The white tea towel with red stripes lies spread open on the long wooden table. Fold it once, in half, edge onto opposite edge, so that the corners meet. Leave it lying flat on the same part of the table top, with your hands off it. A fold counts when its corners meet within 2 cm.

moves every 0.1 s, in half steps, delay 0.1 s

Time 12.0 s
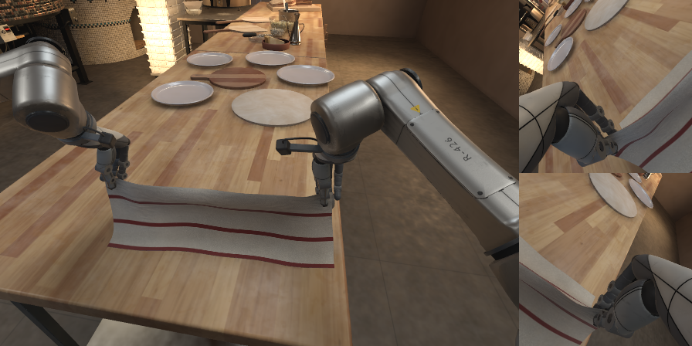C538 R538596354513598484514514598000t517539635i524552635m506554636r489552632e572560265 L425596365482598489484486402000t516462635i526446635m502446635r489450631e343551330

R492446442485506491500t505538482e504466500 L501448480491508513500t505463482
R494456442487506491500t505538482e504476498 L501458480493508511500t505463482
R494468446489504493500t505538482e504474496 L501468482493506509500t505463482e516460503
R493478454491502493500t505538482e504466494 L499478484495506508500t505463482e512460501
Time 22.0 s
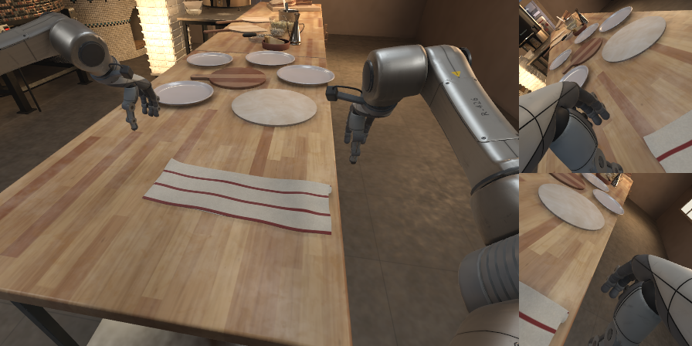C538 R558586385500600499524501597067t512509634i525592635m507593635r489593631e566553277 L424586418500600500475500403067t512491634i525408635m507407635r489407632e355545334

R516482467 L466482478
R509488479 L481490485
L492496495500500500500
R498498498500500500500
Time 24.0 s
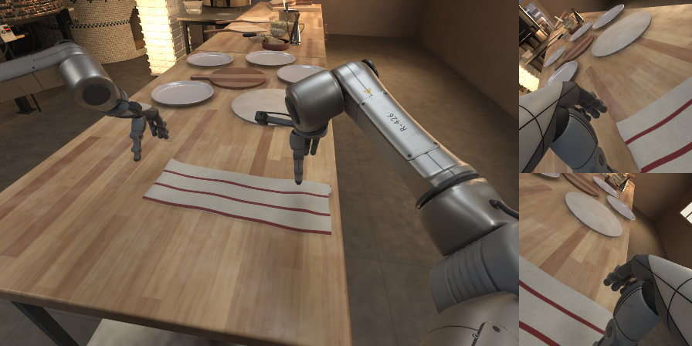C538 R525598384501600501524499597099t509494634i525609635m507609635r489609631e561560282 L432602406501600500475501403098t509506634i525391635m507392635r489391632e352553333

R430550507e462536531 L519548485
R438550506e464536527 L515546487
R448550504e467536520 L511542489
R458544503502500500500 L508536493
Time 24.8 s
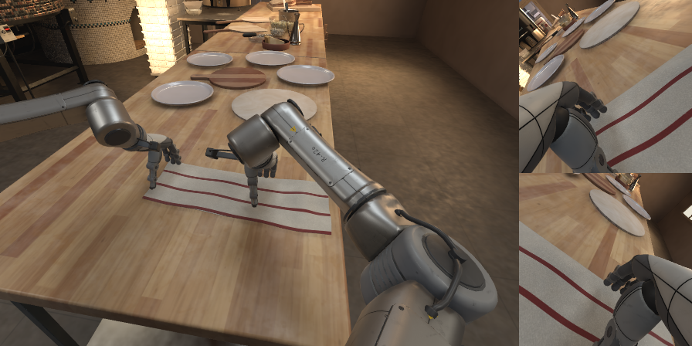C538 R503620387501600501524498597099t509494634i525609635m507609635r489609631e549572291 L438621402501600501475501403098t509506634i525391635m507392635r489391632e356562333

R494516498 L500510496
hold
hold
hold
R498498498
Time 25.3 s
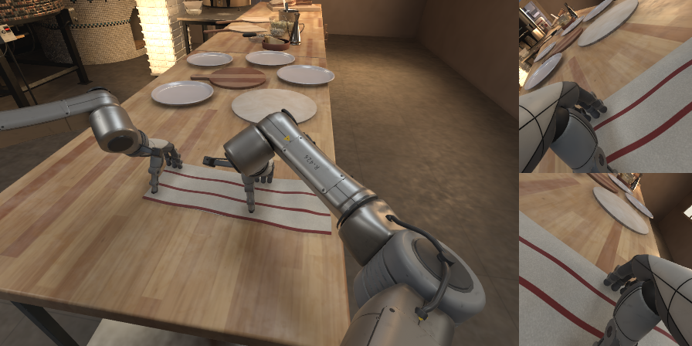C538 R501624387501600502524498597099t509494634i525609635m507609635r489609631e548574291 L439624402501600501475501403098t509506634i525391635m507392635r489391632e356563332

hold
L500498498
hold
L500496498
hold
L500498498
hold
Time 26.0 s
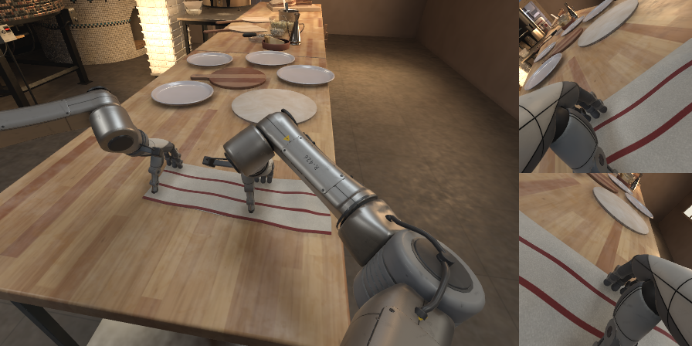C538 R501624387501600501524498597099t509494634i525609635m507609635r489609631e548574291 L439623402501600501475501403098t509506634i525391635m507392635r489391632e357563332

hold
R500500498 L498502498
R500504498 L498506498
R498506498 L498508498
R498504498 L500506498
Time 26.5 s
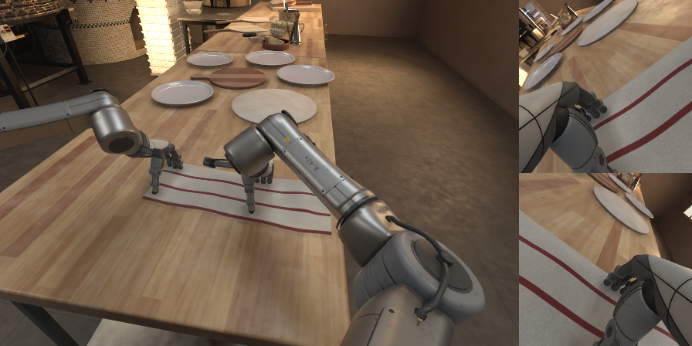C538 R501625387501600501524498597099t509493634i525609635m507609635r489609631e548574291 L439624402501600501475501403098t509506634i525391635m507392635r489391632e357564332

hold
L498504498m500499500
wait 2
R502502496 L502504496
R514504493t500500499 L514504495
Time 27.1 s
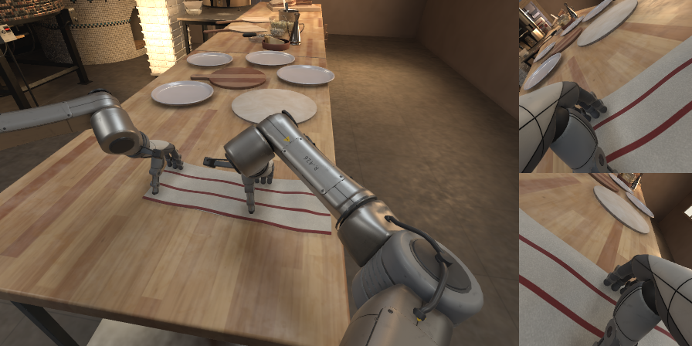C538 R501625387501600501524499597099t509493634i525609635m507609635r489609631e547574291 L439625402501600501475501403099t509507634i525391635m507392635r489391632e357564332

R523504490 L524506492
R531504490 L529506490
R533504492t500501500 L533506488m500499501
R535504490 L535506488
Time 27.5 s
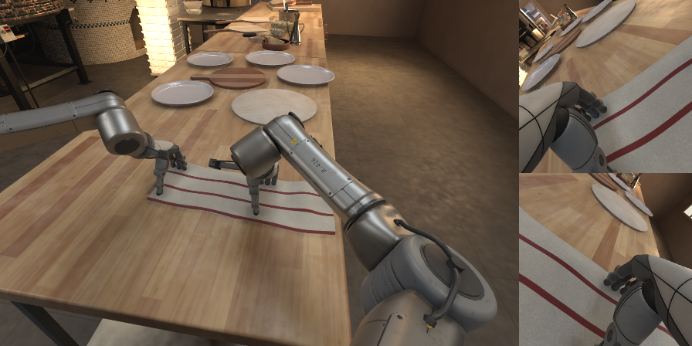C538 R505625386501600501524499597100t509493633i525609635m507609635r489609631e550574289 L443625401501600501475501403099t509507634i525391635m506391635r489391632e361564333

R539504489 L539506487
R543506487t500501501m499499500 L543508487
R549506487 L547508487
R551506486t500502501 L551508484m501500500
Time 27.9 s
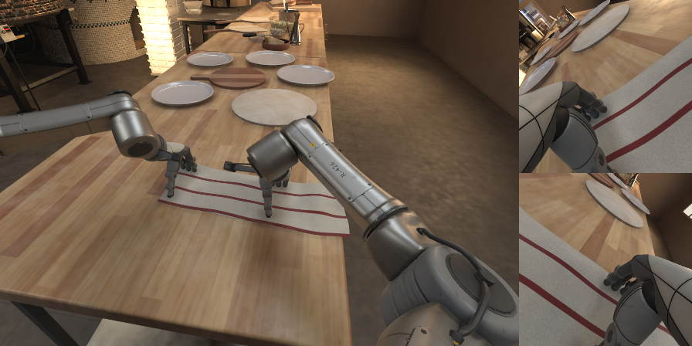C538 R513625384501600501524498597100t509493633i525609635m507609635r489609631e555573285 L451625399501600502475502403099t509507634i525391635m505391635r489391632e367564333

R553506486 L553506484
R555506484 L553506484m502500500
R555506484 L553506484
R555506484t500503501 L553506484
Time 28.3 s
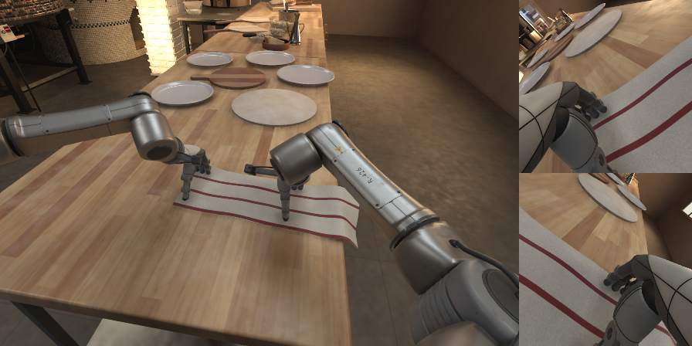C538 R524625381500600501524499597100t509493633i525609635m506609635r489609631e560572279 L462625397500600501476501403099t509507634i525391635m506391635r489391632e377563334

R553506484 L553506484
R551506484 L549506485
R547506487 L545506485
R541506487 L541506487
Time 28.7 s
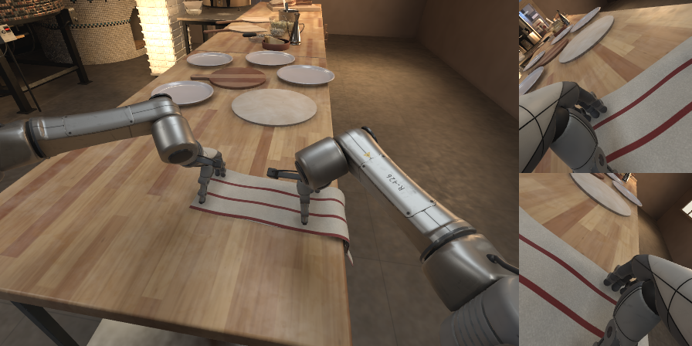C538 R535625378501600501524499597099t509493634i525609635m506608635r489609631e565570273 L473625394500600501475501403099t509507634i525391635m507391635r489391632e387563333

R539506489 L537508487
R535506490t500503500m500500501 L533506488
R531506490 L529506490
R531506490 L529506490t500499500
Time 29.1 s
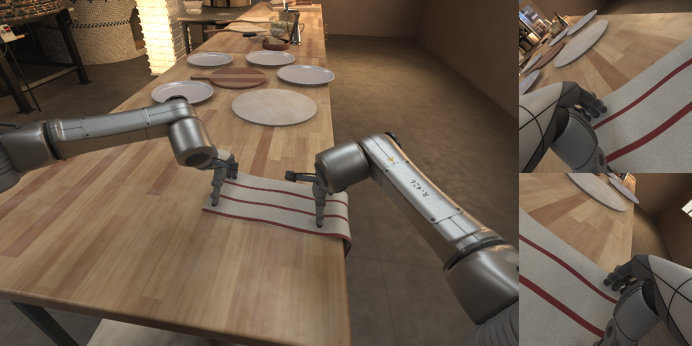C538 R543625376500600501524499597099t509494634i525609635m506609635r489609631e568569269 L481625392500600501476501403099t509507634i525391635m507391635r489391632e395562331

R526506492 L524506492
hold
hold
R500506498t500501501
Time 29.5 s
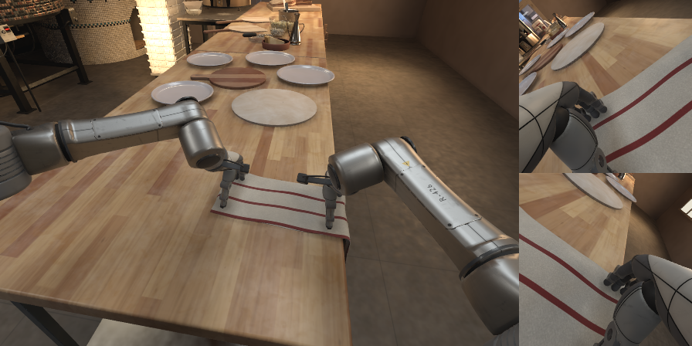C538 R548625375500600501524499597098t509495634i525609635m507609636r489609631e569569267 L486625391500600502476502403099t509507633i525391635m507391635r489391632e400562330

Rm500499500
L500506496m500500501
Rt500499500m500500499
hold
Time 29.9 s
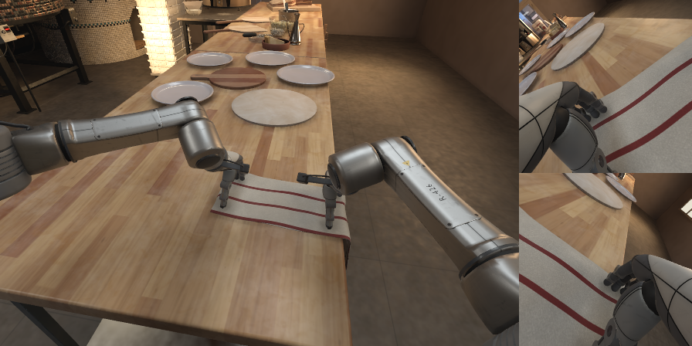C538 R548625375500600501524499597097t509495634i525609635m506609636r489609631e569569267 L486625391500600502476502403099t509507633i525391635m507391635r489391632e400562330

Lm501501501
Rt500499499
hold
Rt500498499 Lm501501500
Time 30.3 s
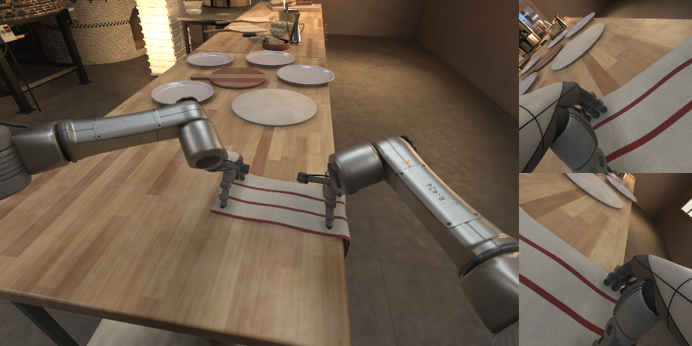C538 R548625375500600501524499597097t509495634i525609635m506609635r489609631e569569267 L486625391500600502476502403099t509507633i525391635m506391636r489391632e400562330

hold
hold
hold
Rm500500501
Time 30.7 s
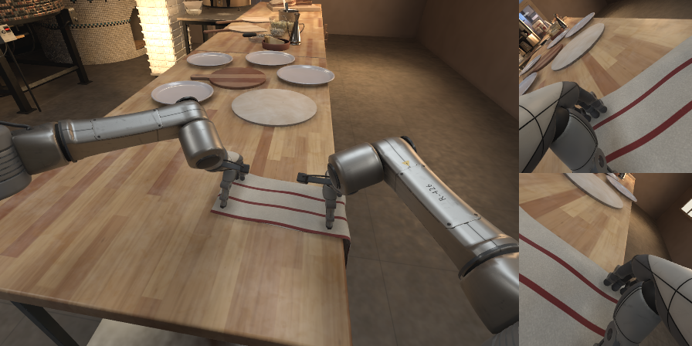C538 R548625375500600501524499597098t509494634i525609635m506609635r489609631e569569267 L486625391500600502476502403099t509507633i525391635m507391635r489391632e400562330

R498506496t500498500 L496506498t500499501
R490504499 L488508501
R480506501 L480508501
R472506504 L470510504t500499500
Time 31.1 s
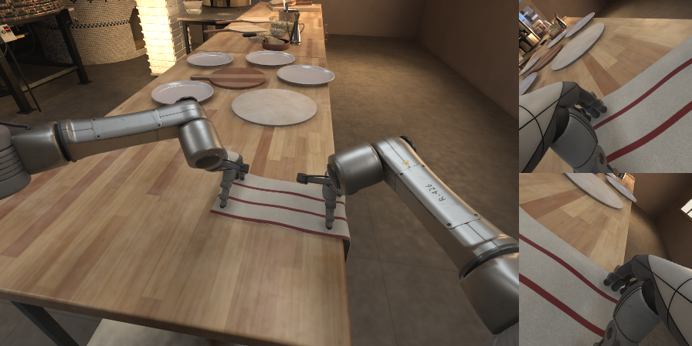C538 R548625375501600501524499597099t509493634i525609635m506609636r489609631e569569267 L486625391501600502475502403099t509506634i525391635m507391635r489391632e399562330

R468504506 L466510506m499501500
R466506506t500501500m501501499 L466510506
R464506507 L465510508t500499500m498500500
R464504507t500502500 L463508509
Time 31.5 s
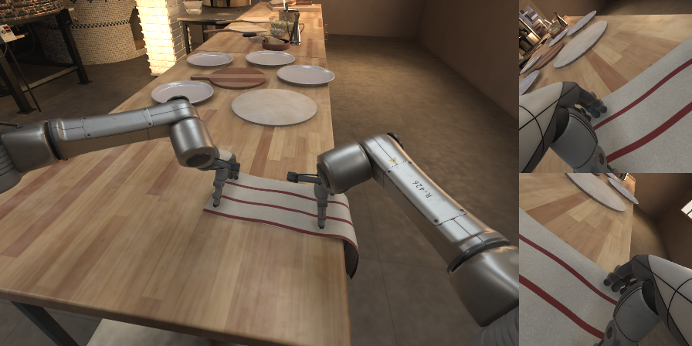C538 R543625376501600501524499597101t509491633i525609635m506608636r489609631e568569270 L481625392501600501475501403099t509507634i525391635m508392635r489391632e394562331

R463506509 L459508509
R459506509t500503501 L457508509m498500501
R456504507 L455508509
R453506509t501504501 L453508509
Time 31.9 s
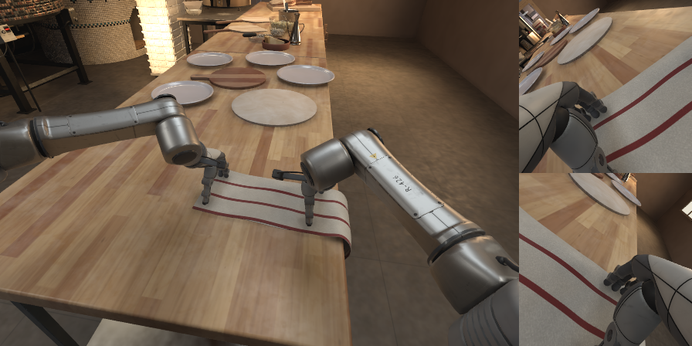C538 R535625378501600501524499597101t509491633i525609635m507608635r489609631e565570274 L473625394501600501475501403099t509507634i525391635m507391635r489391632e387562333

R451506509m500501501 L451508509
R451506509 L447508512t500499500
R449506512t501504501 L447508512
R451506511 L447508512m499501500
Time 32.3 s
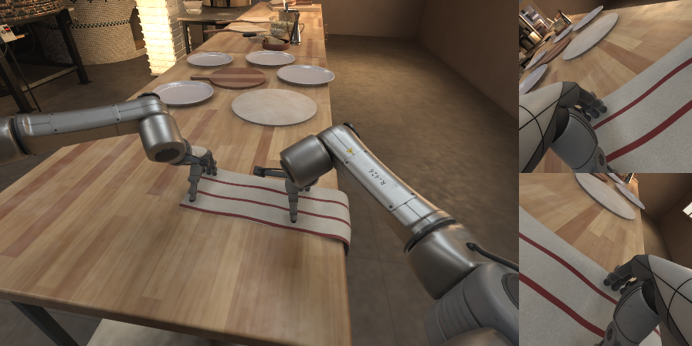C538 R526625381501600501524499597100t509493633i525609635m507610635r489609631e561570278 L464625396501600502475502403099t509506634i525391635m506391636r489391632e378562334

R451506509 L449508512
R451506509m500499500 L449508512
R451506509 L451508509
R455506509 L451508509
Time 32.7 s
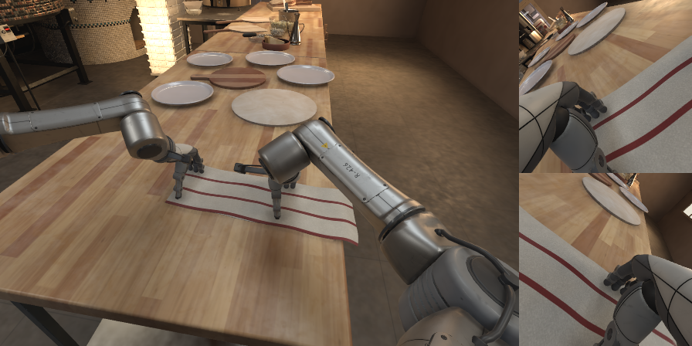C538 R516625383501600501524499597099t509494634i525609635m507610635r489609631e556571284 L454625399501600502475502403099t509506634i525391635m506391635r489391632e369561334

R457506509 L453508509
R459506509 L456508507m500501500
R460506507 L459508509
R464506507m499499500 L463508509
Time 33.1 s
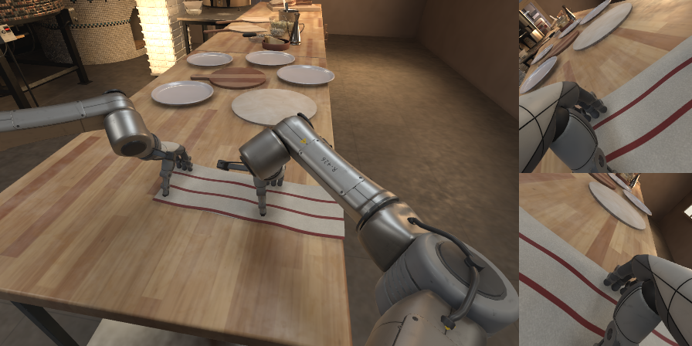C538 R507625385501600501524499597099t509494634i525609635m507609635r489609631e552571288 L446625401501600502475502403099t509506634i525391635m506391635r489391632e362561333

R466506506 L464508507m499501501
R468504506t500502501m500499500 L466508504
R470504504 L466508506
R470506504 L468508506
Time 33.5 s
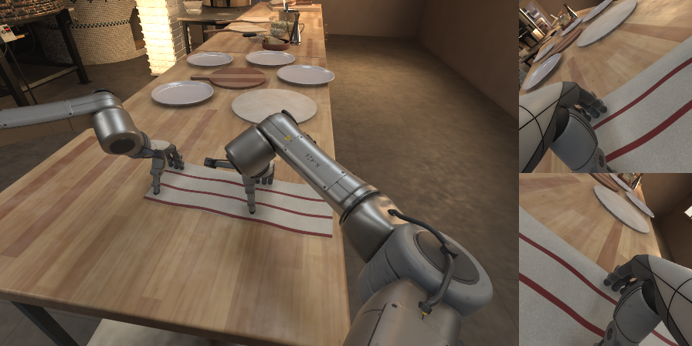C538 R501625387501600501524499597099t509494634i525609635m506609635r489609631e548571292 L439625402501600501475502403099t509506634i525391635m507391635r489391632e357561333

R474506504 L472508504
hold
hold
hold
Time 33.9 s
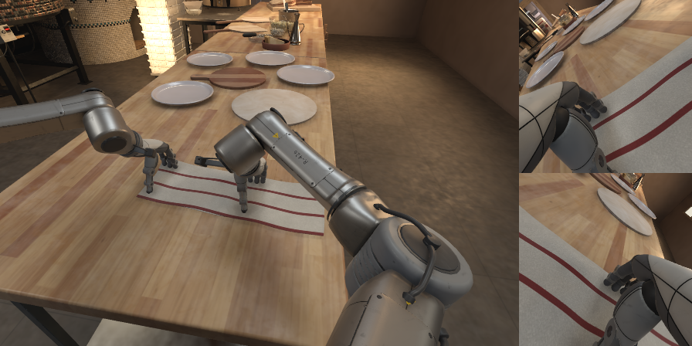C538 R496625388501600501524499597099t509493634i525609635m506608635r489609631e545572294 L435625403501600502475502403099t509506634i525391635m507391635r489391632e354561332

R498492498t501504501 L494498498t500500501
R498478498 L494490498m499501500
R502464498t500501500 L496478498m499500500
R506454494t500498499 L498468496m500499500
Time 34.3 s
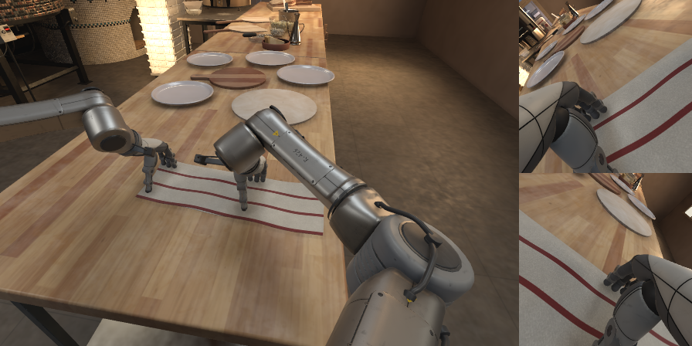C538 R496623388501600501524499597096t510496635i525609635m506608635r489609631e545571294 L434624404500600501475501403098t509506634i525391635m506392636r489391632e353560332

R513446491 L496460494m501499500
R521442488 L494456496
R533438486t500499500 L492452497
R545436485e527476482 L488448495
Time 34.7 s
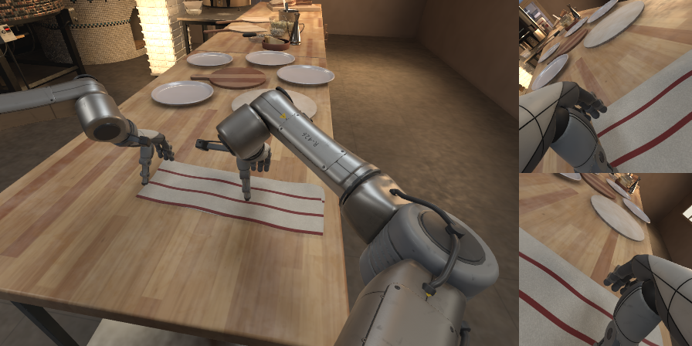C538 R499612387501600502524498597098t509494634i525609635m506608635r489609631e549565293 L433616403501600501475502403099t509506634i525391635m506391636r489391632e352556332

R559438480 L482442495
R570442473 L477438494498498500500
R580446470 L469440490
R586454470498500502500 L463440491
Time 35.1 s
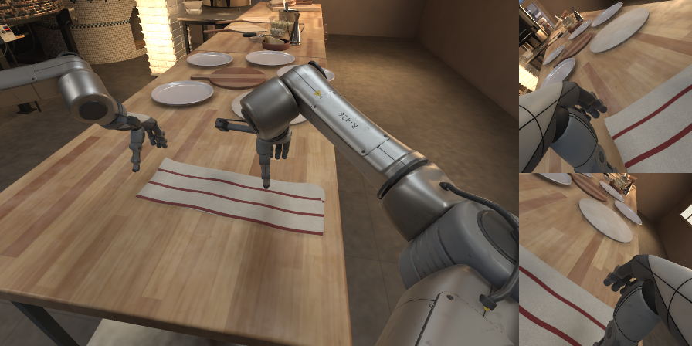C538 R512599383501600502524498597098t509494634i525609635m506608635r489609631e557558286 L430604403501600501476501403099t509506634i525391635m507391636r489391632e348549332

R588462470 L455448491
R586466470 L451454489
R582472472 L451462487498500502500
R576480473 L453468489
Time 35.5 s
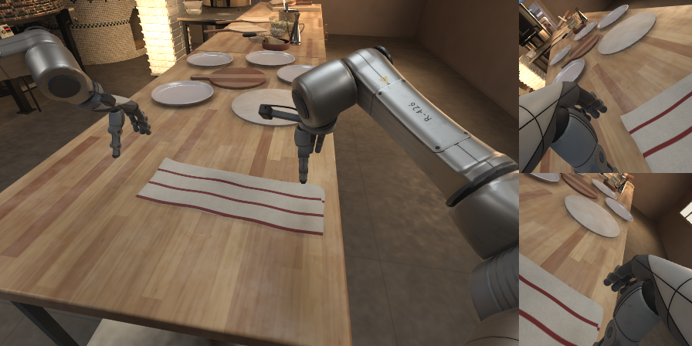C538 R531590377500600501524499597098t509494634i525609635m506608635r489609631e567553275 L421593401501600501476501403099t509506634i525391635m507391636r489391632e339543329

R566484475e518500471 L457474491
R559486480 L459480491
R549490483 L465486492
R541490485 L469488492
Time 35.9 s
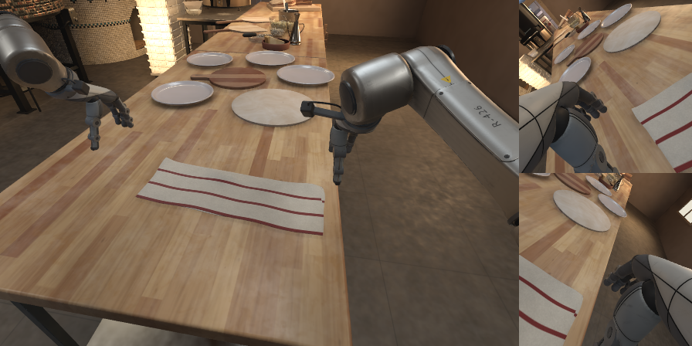C538 R547587372500600501524499597098t509494634i525609635m506608635r489609631e572551266 L411587399500600500476500403099t509506634i525391635m507391636r489391632e332541326

R535494486 L474490494
R527494488 L477492494
R516494493
hold
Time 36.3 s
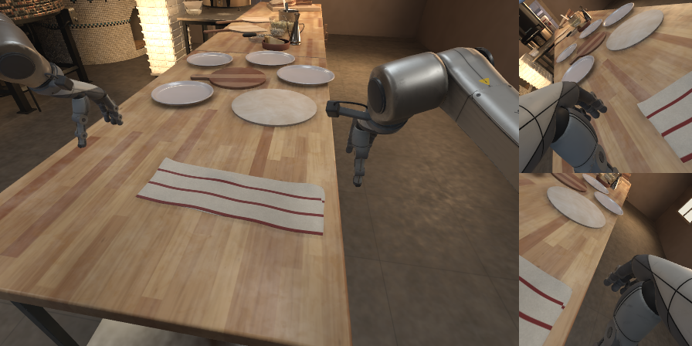C538 R555586369500600501524499597098t509494634i525609635m506608635r489609631e575550262 L406585398500600500476500403099t509506634i525391635m507391636r489391632e327540324

L498500498
hold
hold
hold
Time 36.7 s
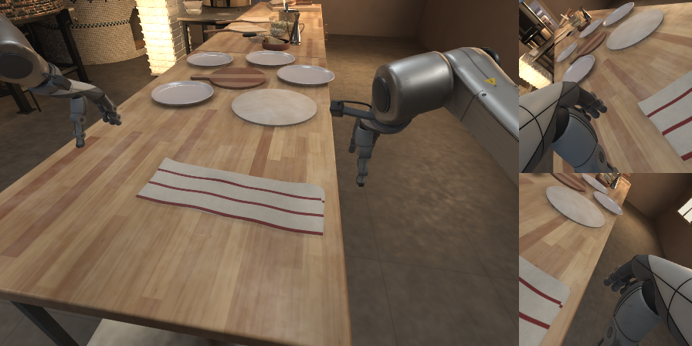C538 R556585369500600501524499597098t509494634i525609635m506608635r489609631e575550261 L406585398500600500476500403099t509506634i525391635m507391636r489391632e327540324

hold
hold
hold
hold
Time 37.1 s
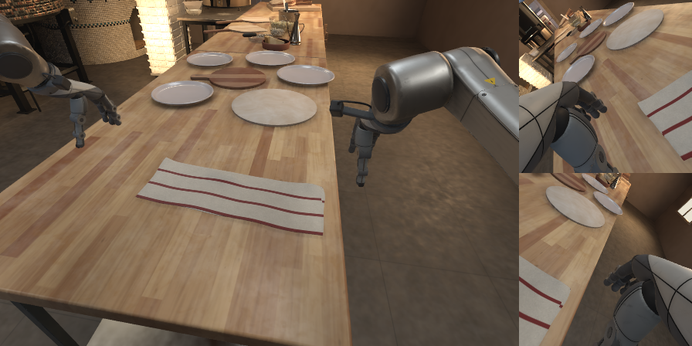C538 R556585369500600501524499597098t509494634i525609635m506608635r489609631e575550261 L405585398500600500476500403099t509506634i525391635m507391636r489391632e327540324

hold
hold
hold
hold
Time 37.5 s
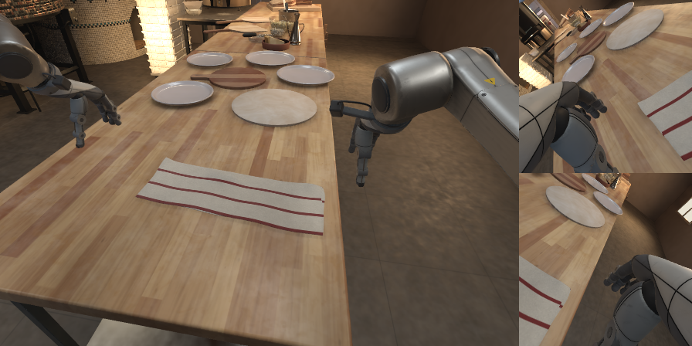C538 R556585369500600501524499597098t509494634i525609635m506608635r489609631e575550261 L405585398500600500476500403099t509506634i525391635m507391636r489391632e327540324

done
